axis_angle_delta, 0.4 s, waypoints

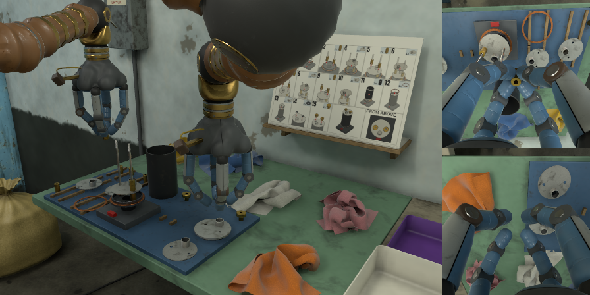R 509 -323 169, 0 0 -100, 70 71 0, 25, tips 0 -22 179, 23 0 178, 1 22 178, -23 0 178. L 512 60 250, 0 1 -100, -69 73 0, 10, tips 0 14 178, 15 0 179, 0 -15 179, -15 0 179. Base. Camera -64 -776 540, 74 58 -33, 61 -79 0

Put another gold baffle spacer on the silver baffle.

right position: 0.0 0.0 0.0; rotation: -0.94 -0.31 0.13 0.1; gripper: 2.5; thumb: 0.0 0.0 0.0; index: -0.1 0.0 0.0; middle: 0.0 0.0 0.0; ring: 0.0 0.0 0.0
left position: 0.9 -3.1 0.9; rotation: -0.19 0.16 0.97 2.0; gripper: 0.0; thumb: 0.0 -0.6 -0.3; index: -0.8 -0.1 -0.4; middle: 0.0 0.9 -0.5; ring: 0.9 0.1 -0.5
base: 0.0 0.0 0.0
